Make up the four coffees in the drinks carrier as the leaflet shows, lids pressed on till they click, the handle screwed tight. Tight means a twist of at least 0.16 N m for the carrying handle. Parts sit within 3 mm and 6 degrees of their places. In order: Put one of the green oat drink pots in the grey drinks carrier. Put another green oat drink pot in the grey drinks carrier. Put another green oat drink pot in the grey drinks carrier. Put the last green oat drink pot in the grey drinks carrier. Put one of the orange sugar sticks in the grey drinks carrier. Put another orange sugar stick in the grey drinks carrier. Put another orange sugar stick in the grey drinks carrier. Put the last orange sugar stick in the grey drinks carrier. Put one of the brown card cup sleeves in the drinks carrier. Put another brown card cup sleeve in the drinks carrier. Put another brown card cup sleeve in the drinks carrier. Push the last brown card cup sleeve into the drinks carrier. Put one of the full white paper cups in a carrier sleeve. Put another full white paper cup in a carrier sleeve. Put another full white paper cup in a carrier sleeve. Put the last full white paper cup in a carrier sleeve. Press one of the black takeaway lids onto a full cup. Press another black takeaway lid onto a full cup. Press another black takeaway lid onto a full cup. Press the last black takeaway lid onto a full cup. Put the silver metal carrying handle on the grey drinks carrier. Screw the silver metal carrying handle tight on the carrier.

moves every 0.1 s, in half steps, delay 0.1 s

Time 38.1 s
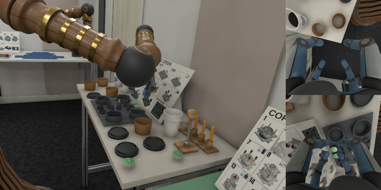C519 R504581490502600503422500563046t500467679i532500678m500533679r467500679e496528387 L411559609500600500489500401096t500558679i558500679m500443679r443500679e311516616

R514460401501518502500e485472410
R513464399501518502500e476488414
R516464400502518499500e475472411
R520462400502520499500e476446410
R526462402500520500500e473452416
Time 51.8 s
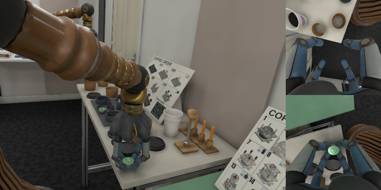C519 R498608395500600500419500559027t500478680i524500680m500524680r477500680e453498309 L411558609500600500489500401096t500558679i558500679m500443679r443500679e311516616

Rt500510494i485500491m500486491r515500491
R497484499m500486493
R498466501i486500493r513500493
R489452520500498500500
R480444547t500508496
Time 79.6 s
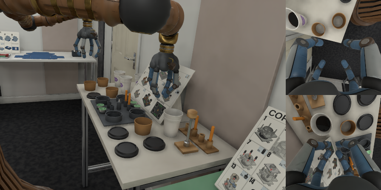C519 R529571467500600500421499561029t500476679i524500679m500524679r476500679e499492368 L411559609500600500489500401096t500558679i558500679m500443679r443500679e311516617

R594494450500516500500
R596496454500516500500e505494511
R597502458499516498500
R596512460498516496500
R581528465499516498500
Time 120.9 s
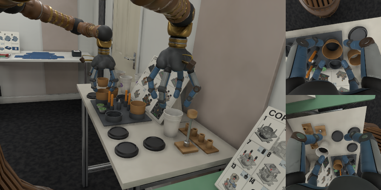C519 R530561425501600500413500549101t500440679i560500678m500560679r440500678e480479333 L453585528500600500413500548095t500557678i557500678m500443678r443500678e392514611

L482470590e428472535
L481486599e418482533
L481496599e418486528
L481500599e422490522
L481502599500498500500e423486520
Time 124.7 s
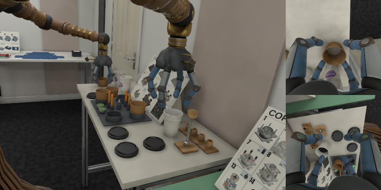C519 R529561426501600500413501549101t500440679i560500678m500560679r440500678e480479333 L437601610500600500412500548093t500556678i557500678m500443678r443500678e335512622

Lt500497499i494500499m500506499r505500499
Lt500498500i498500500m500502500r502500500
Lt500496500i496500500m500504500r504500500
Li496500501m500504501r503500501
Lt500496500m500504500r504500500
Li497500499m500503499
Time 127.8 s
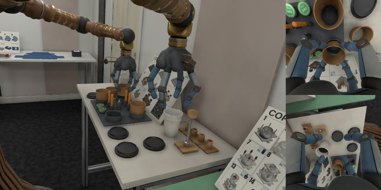C519 R530561426501600500413501549101t500440679i560500678m500560679r440500678e480479333 L481588537499600500412499548072t500547678i545500678m500455678r453500678e402511606

Li498499499m500502499r503500499
Lt500497500i496499499m500504499r505500499
Li496500499r504500499
Lt500499499i497500499m500503499r502500499
L497498503i498500500m499502500r501500500
Li499500500m499501500
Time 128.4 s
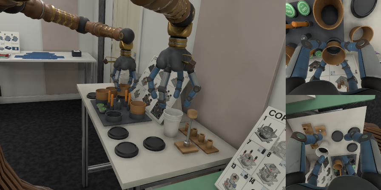C519 R530561425501600500413500549101t500440679i560500678m500560679r440500678e480479333 L481588537500600500412500548072t500546679i545500678m500454678r453500678e402512606

Li498500500m500502500r502500500
L496500502t500498500i496500499m500504499r504500499
hold
L496502502
L496508502i497500499m500503499
L495514502t500499500i499500499m500502499r502500500
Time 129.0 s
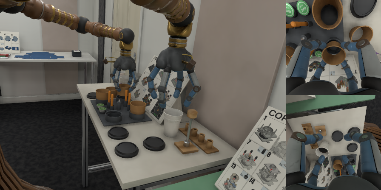C519 R530561425501600500413500549101t500440679i560500678m500560679r440500678e480479333 L480589537500600500412500548073t500547679i545500679m500454679r453501678e402512606

L496516502m500501500r501500500
L496516502t500500499i500500499
L496514500m501500500r500499500
L498510501i500500501
L498506501t500497500i496500500m500504499r504500499
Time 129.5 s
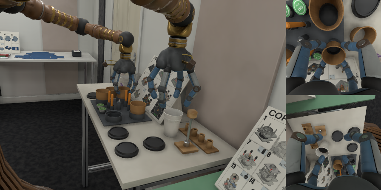C519 R530561426501600500413500549101t500440679i560500678m500560679r440500678e480479333 L480593538500600500412500548074t500547678i546500678m500454679r452500679e401514606

L496504502t500494499i491500498m500509497r509500497
Li491500497m500510497r510500497
Lt500497499i494500498m500507498r507500498
Lt500499500i497500499m500505499r504500499
Lt500501500i498500499m500503499r502500499
L496498500498500496500i499500500m500502500r501500500
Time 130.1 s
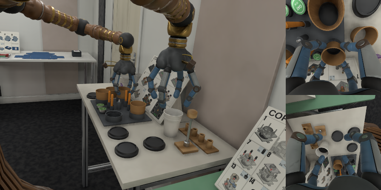C519 R530561425501600500413500549101t500440679i560500678m500560679r440500678e480479333 L480594538500600500412500548071t500545678i544500678m500454678r454500678e401515605

L496494500499500487500t500501500i499500500m500501500r501500500
L496494500499500487500t500499500m500503500r502500500
L496500502i497500499m500504499r504500499
L498504501t500498500
L497506499r503500499
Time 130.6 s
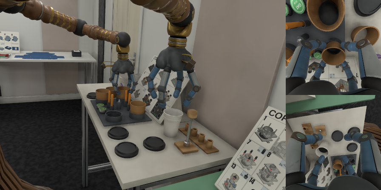C519 R529561426501600500413501549101t500440679i560500678m500560679r440500678e480479333 L480594538507600499412506548072t500546678i545500678m500454679r453500678e398516607

L497506499t500499500i498499500m500502499r502500500
L498504501t500500499i499499500r501500500e505498498
Li500499500m500501500
L496500502r500499500
Lt500498500i498500499m500503499r502499499
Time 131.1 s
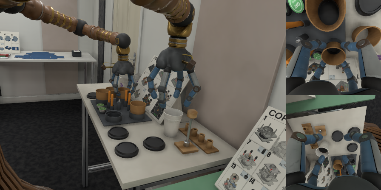C519 R530561426501600500413500549101t500440679i560500678m500560679r440500678e480479333 L480595537506600499412506548073t500546678i545500678m500454679r453500679e398516607

Lt500497500i494500498m500507498r506500498
Lt500496499i493500498m500508498r507500498
Lt500498499i497500499m500503499r503500499
Lt500500499i501500500m500499500r499500500
L498500501t500502500i502500500m500498500r498500500
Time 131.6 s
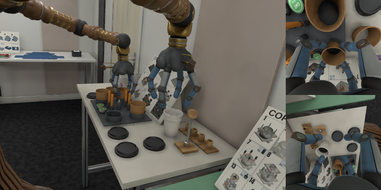C519 R530561425501600500413500549101t500440679i560500678m500560679r440500678e480479333 L480595537506600499412506548071t500546678i544500678m500455678r454500678e398516607

L498502501t500502500i502500500m500497500r498500500
Lt500503500i503500500m500497500r497500500
Lt500505500i507500500m500494500r495500500
Lt500507501i508500501m500493501r494500501
Li507500501
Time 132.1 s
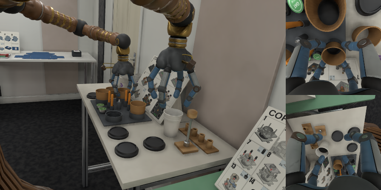C519 R530561425501600500413500549101t500440679i560500678m500560679r440500678e480479333 L480596537506600499412506548080t500550678i549500678m500450679r449500678e398516607

Lm500497500r497500500
L496486502t500503500i504500500m500497500r496500500
L496464502t500503500
L492446506500496500500m500498500
L484434514500488500500e494468511
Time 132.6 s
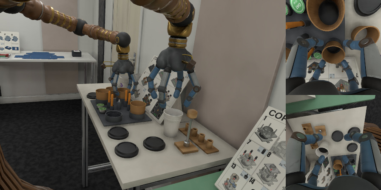C519 R530561426501600500413500549101t500440679i560500678m500560679r440500678e480479333 L480592538507600499412506548093t500557679i557500679m500444679r443500679e398515607

L470442531501480502500e477466522
L456464549500472504500
L447486562500466504500
L444500565498466505500
L446516560498466505500
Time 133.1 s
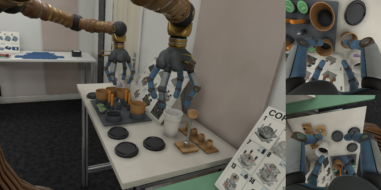C519 R530561425501600500413500549101t500440679i560500678m500560679r440500678e480479333 L471580548505600501404505527095t500557679i558500679m500443679r442500679e388509614

L453534552498466505500e447520513
L466544537500470504500e464518508
L481546517502480504500e486526498
L494534505501490502500e498524495
L498514501e503508497
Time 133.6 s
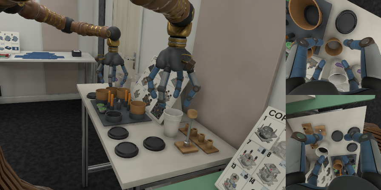C519 R529561426501600500413501549101t500440679i560500678m500560679r440500678e480479333 L461590559501600500400501500095t500557679i558500679m500443679r442500679e374515617

hold
hold
hold
hold
L498510501
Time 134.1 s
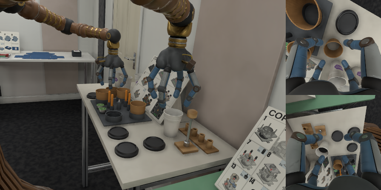C519 R530561426501600500413501549101t500440679i560500678m500560679r440500678e480479333 L461592559501600500400501498095t500557679i558500679m500443679r442500679e374516617

L496524502499500503500
L496532500
L497534499
L498528501
L497522499
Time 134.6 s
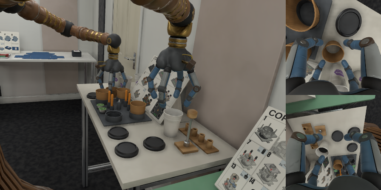C519 R530561426501600500413501549101t500440679i560500678m500560679r440500678e480479333 L461599559499600500400499498095t500557679i558500679m500443679r442500679e374520616

L497512499
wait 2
Lt500498500i497500500m500503500r503500500
Lt500492500i491500500m500509500r508500500
Lt500499500i498500500m500502500r502500500
Lt500495499i493500498m500507498r507500498
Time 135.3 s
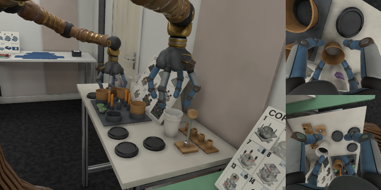C519 R530561426501600500413501549101t500440679i560500678m500560679r440500678e480479333 L461601559499600500400499498089t500555679i555500679m500446679r445500679e373522616

Lt500496500i496500500m500504500r504500500
Lt500496500m500505500
Lt500496501i497500501r503500501
Lt500498500i496500499m500504499r504500499
Lt500493498i490500497m500510497r510500497
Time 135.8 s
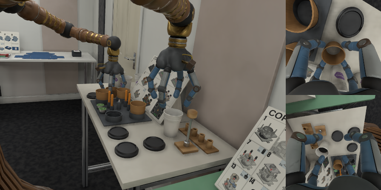C519 R530561426501600500413501549101t500440679i560500678m500560679r440500678e480479333 L461601559499600500400499498077t500549679i548500679m500452679r451500679e373522616

Lt500499500i500499500m500500501r501500500
L498496501i501500501
L498482501
L497464499r500500501e507480506
L498444495m500500499e510466508
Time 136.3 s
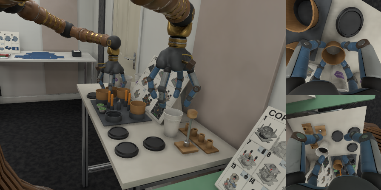C519 R530561426501600500413501549101t500440679i560500678m500560679r440500678e480479333 L461600560500600500400500498075t500547679i547500679m500453679r453500679e373521616

L499426489500504500500r501500500
L503414477500506500500
L502412462500506500500
L507420444500506500500e552464489
L510432430500508500500e563462484
